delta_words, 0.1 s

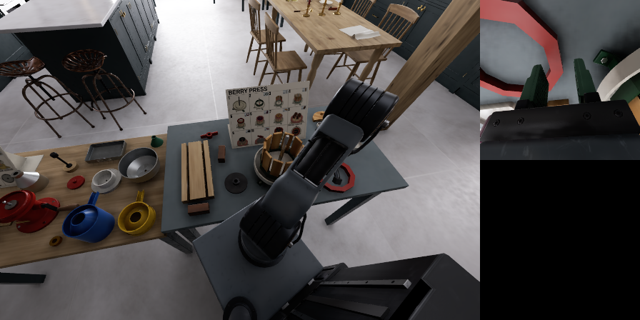R 370 695 421, 0 100 0, -98 0 -18, 38. Base. Camera 1522, 0 82 57, 100 0 0

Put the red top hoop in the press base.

R right 8 down 19 away 2 cw 1
